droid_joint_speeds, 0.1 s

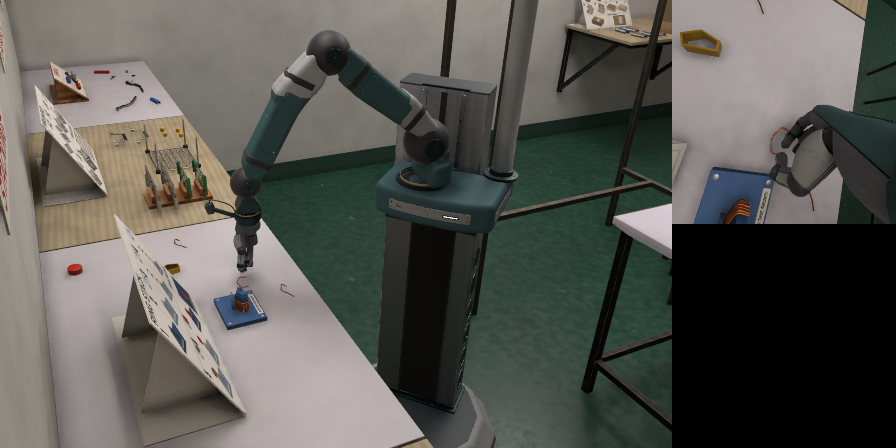R joints 50 42 111 28 108, 390 -345 37, 56 23 -80, -74 -30 -60, 2, tips 17 34 106, 19 60 108, 6 43 72. Torso joints 705. Base. Camera 1541 436 916, -80 -37 -47, -42 91 2

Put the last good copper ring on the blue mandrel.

[0.11, -0.05, 0.29, -0.79, -1.31, 0.98, 0.000, 0.000, 0.000, 0.000, 0.000, 0.000, 0.000, 0.000, 0.000, 0.000, 0.000, 0.000, 0.00]
